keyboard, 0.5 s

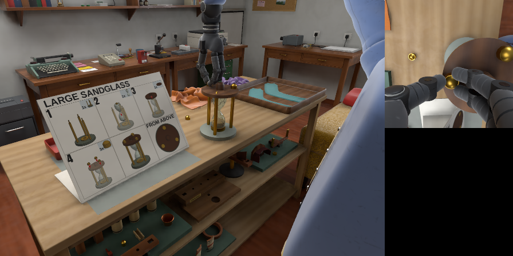R 67 276 1006, 0 100 0, 65 0 -76, 10, tips 0 -16 176, 15 14 176, -15 19 177. Base. Camera 493, 0 44 90, 100 1 0

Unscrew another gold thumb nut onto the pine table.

> f1 s2 q39 x10
